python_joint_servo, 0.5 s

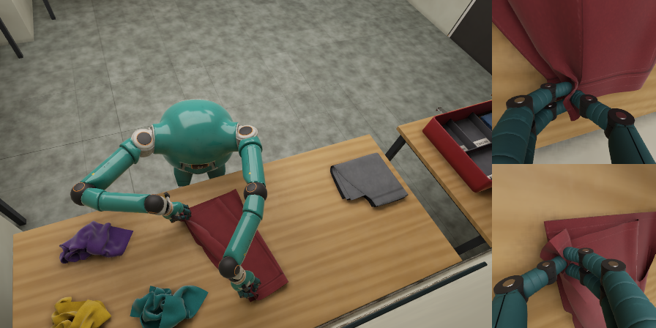R joints 110 69 -57 121 114 -76 -34, 405 -53 845, -18 44 -88, -33 82 47, 0, tips 0 -17 143, 12 -5 144, -12 -4 144. L joints 136 34 -105 37 92 -90 -43, 735 205 838, 16 42 -89, -33 87 35, 0, tips 0 4 145, 12 -10 146, -12 -10 145. Torso joints 279. Base. Camera 985 46 2130, -54 12 -83, 10 99 8
right.servo_j([1.920, 1.205, -0.989, 2.111, 1.992, -1.331, -0.594])
right.gripper.move(0.000)
right.move_thumb(0.000, -0.017, 0.143)
right.move_index(0.012, -0.005, 0.144)
right.move_middle(-0.012, -0.004, 0.144)
left.servo_j([2.369, 0.586, -1.827, 0.642, 1.608, -1.576, -0.745])
left.gripper.move(0.000)
left.move_thumb(0.000, 0.004, 0.145)
left.move_index(0.012, -0.010, 0.146)
left.move_middle(-0.012, -0.010, 0.145)
torso.move(0.279)
base.move(0.000, 0.000, 0.000)

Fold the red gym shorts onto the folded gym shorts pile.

right.servo_j([1.881, 1.220, -0.984, 2.117, 1.986, -1.303, -0.623])
right.move_thumb(0.000, 0.004, 0.132)
right.move_index(0.012, -0.021, 0.134)
right.move_middle(-0.012, -0.021, 0.134)
left.servo_j([2.364, 0.574, -1.834, 0.639, 1.597, -1.575, -0.748])
left.move_thumb(0.000, -0.024, 0.126)
left.move_index(0.012, 0.011, 0.136)
left.move_middle(-0.012, 0.011, 0.136)
